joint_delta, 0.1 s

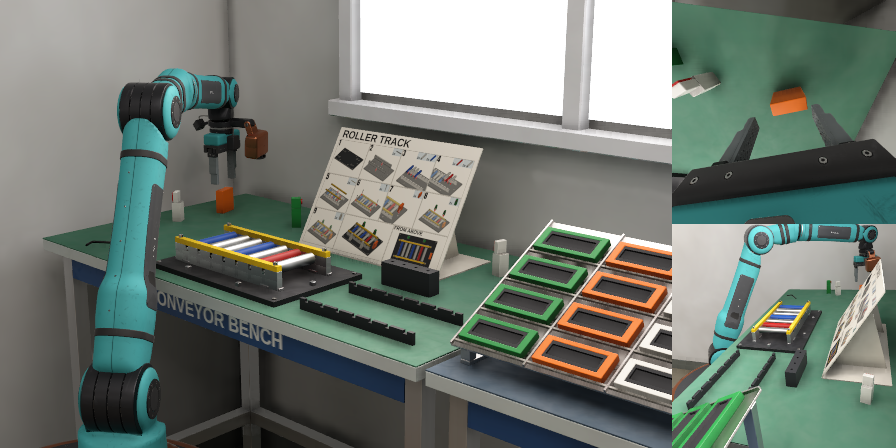R joints -52 21 77 0 82 106, 562 637 917, 0 0 -100, 81 59 0, 74. Base. Camera -496 -1936 1508, 46 85 -25, 88 -48 -1

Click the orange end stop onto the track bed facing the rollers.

R500509488501498504500 B500500500
